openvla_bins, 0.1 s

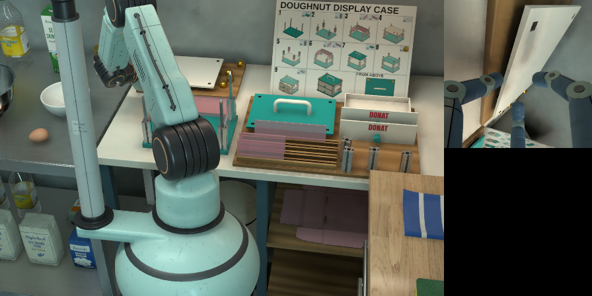R -194 -223 1969, 48 -2 88, 27 -95 -17, 42, tips 0 -29 146, 25 14 147, -25 14 147. Base. Camera 1088, -3 -79 -61

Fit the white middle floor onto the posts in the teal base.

128 129 129 128 128 128 75 128 128 128 128 128 128 128 128 128 128 128 128
